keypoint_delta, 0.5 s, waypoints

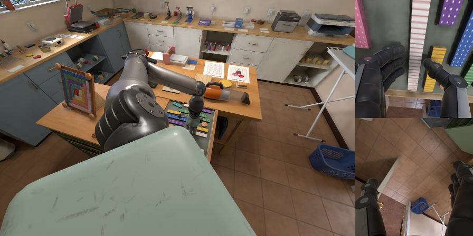R 462 285 -247, 0 100 0, -44 0 90, 126, tips 0 -75 145, 23 74 147, 0 74 147, -23 74 147. L 93 684 436, -1 100 -3, 30 4 95, 32, tips 0 26 145, 23 -24 147, 0 -24 147, -23 -24 147. Base. Head 64 52. Camera 728, 0 79 62, 100 0 0

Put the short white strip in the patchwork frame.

R500500500500500500500500500 L502521501498500495500501503t500500500i500500500m500500500r500500500 B500500500 E500500
